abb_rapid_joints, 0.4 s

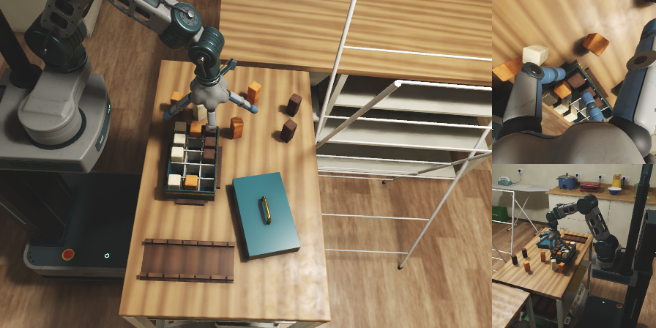R joints -84 100 24 99 -1 53 69, 478 60 121, 6 0 -100, 12 -99 1, 49, tips 0 -34 157, 125 0 137, 0 34 157, -125 0 137. Torso joints 595. Base. Camera 492 -594 1011, 9 49 -87, 100 0 10
MoveAbsJ [-84.3,99.6,24.4,99.1,-1.2,53.2,68.5], vmax, fine, tool0;
g_MoveTo 48.6;
Set_thumb [0.0,-34.0,157.2];
Set_index [124.9,0.0,137.3];
Set_middle [0.0,33.6,157.2];
Set_ring [-124.7,0.0,137.4];
Set_torso [594.8];
Set_base [0.0,0.0,0.0];

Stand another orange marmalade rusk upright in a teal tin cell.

MoveAbsJ [-73.1,83.1,34.8,82.8,-0.7,62.2,62.1], vmax, fine, tool0;
g_MoveTo 49.3;
Set_thumb [0.0,-34.2,156.9];
Set_index [124.5,0.0,137.7];
Set_middle [0.0,34.1,157.0];
Set_ring [-124.3,0.0,137.8];
Set_base [-0.1,0.0,0.0];
